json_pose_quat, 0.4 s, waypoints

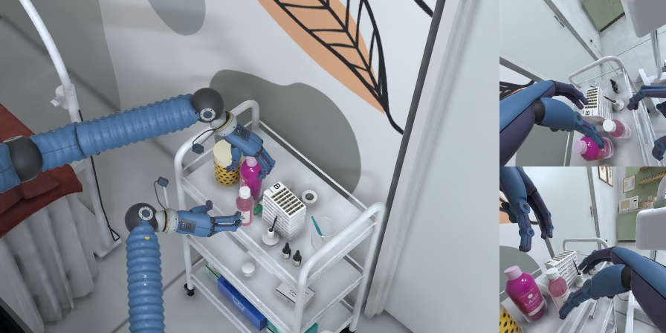R 801 25 846, 85 5 -53, 15 -98 15, 80, tips 15 -6 142, 23 88 142, 7 89 142, -9 31 71. L 883 21 950, 0 0 -100, -49 87 -1, 69, tips 15 1 143, 24 -84 142, 6 -84 142, -9 -31 70. Camera -32 -867 2623, 44 42 -79, 70 -72 1
{"right": {"position": [0.801, 0.025, 0.846], "rotation": [0.029, 0.867, 0.105, 0.486], "gripper": 0.080, "thumb": [0.015, -0.006, 0.142], "index": [0.023, 0.088, 0.142], "middle": [0.007, 0.089, 0.142], "ring": [-0.009, 0.031, 0.071]}, "left": {"position": [0.883, 0.021, 0.950], "rotation": [0.001, -0.253, 0.967, -0.003], "gripper": 0.069, "thumb": [0.015, 0.001, 0.143], "index": [0.024, -0.084, 0.142], "middle": [0.006, -0.084, 0.142], "ring": [-0.009, -0.031, 0.070]}}

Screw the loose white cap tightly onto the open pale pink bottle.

{"done": true}
